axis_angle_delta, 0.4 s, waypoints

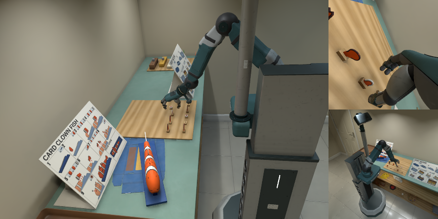R 273 533 892, 37 8 -93, -6 100 6, 62, tips 15 8 124, 24 85 125, 6 85 125. Base. Camera -951 293 1637, 83 20 -52, 17 -98 -9

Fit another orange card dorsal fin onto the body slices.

position: -0.1 -0.1 -1.6; rotation: 0.36 0.66 -0.66 1.5; gripper: 4.1; thumb: 0.1 1.3 0.0; index: 0.0 -1.2 0.0; middle: 0.0 -1.2 0.0
base: 0.0 0.0 0.0
